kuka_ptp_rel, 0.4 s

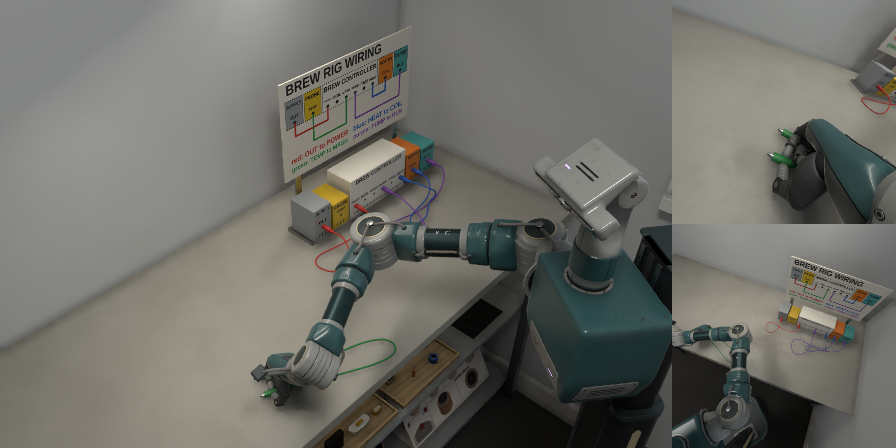R joints 78 29 -94 91 -135 101 -35, 608 -127 -4, 25 6 -97, 23 -97 0, 2, tips 17 33 106, 19 58 108, 6 43 74, -10 40 66, -21 39 60. Torso joints 656. Base. Camera 571 789 1161, -9 -78 -62, -99 12 -1

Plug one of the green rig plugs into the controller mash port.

PTP_REL {A1 -0.01, A2 -0.01, A3 0.02, A4 0.05, A5 -0.02, A6 0.06, A7 0.03}
GRIP(0.6)
SET_thumb({thumb_x 2.1, thumb_y 10.8, thumb_z -5.5})
SET_index({index_x 1.9, index_y -9.4, index_z -6.0})
SET_middle({middle_x 0.1, middle_y -0.2, middle_z -4.2})
SET_ring({ring_x 0.1, ring_y -0.1, ring_z -4.0})
SET_little({little_x 0.2, little_y 0.4, little_z -3.5})
